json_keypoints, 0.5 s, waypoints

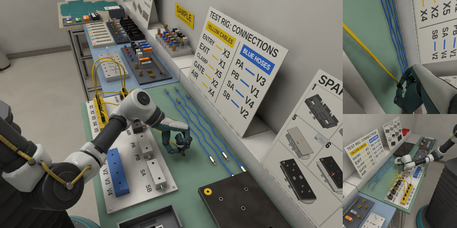R 331 -520 883, -42 -43 -80, 76 -65 -5, 2, tips 17 34 106, 18 59 108, 7 44 64, -10 41 57, -21 40 52. Base. Camera -165 -668 1480, 72 27 -64, 35 -94 0
{"arm": {"points": [381.1, -469.0, 979.1, 322.5, -513.0, 883.5, 339.1, -527.2, 882.3], "thumb": [17.5, 34.2, 106.1], "index": [18.2, 58.5, 108.1], "middle": [6.5, 43.8, 63.8], "ring": [-9.7, 41.1, 56.6], "little": [-21.5, 40.3, 51.9]}, "base": [0.0, 0.0, 0.000]}

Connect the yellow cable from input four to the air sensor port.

{"arm": {"points": [385.9, -472.4, 992.4, 328.0, -512.3, 894.7, 343.5, -525.3, 892.9], "thumb": [18.0, 43.6, 101.3], "index": [19.9, 48.6, 102.2], "middle": [6.5, 44.8, 62.8], "ring": [-9.7, 43.1, 55.6], "little": [-21.1, 40.5, 51.7]}, "base": [-0.1, -0.1, 0.000]}
